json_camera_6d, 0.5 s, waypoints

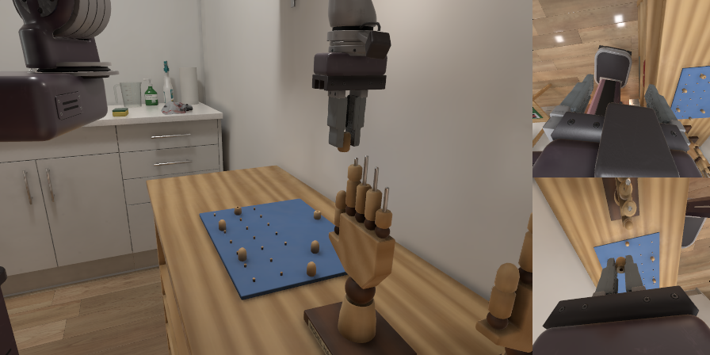R 120 -61 547, -1 95 32, -95 10 -31, 18. L -470 -156 862, 0 95 31, 100 -3 7, 94. Base. Camera 394, 0 -95 -31
{"right": {"position": [0.120, -0.061, 0.547], "rotation": [0.321, 0.307, -0.896, -0.947, 0.099, -0.306], "gripper": 0.018}, "left": {"position": [-0.470, -0.156, 0.862], "rotation": [-0.077, -0.310, 0.948, 0.997, -0.026, 0.073], "gripper": 0.094}, "base": [0.000, 0.000, 0.000]}

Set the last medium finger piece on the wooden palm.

{"right": {"position": [0.128, -0.058, 0.447], "rotation": [0.322, 0.301, -0.898, -0.947, 0.094, -0.308], "gripper": 0.000}, "left": {"position": [-0.470, -0.156, 0.861], "rotation": [-0.077, -0.311, 0.947, 0.997, -0.027, 0.072], "gripper": 0.094}, "base": [0.000, 0.000, 0.000]}
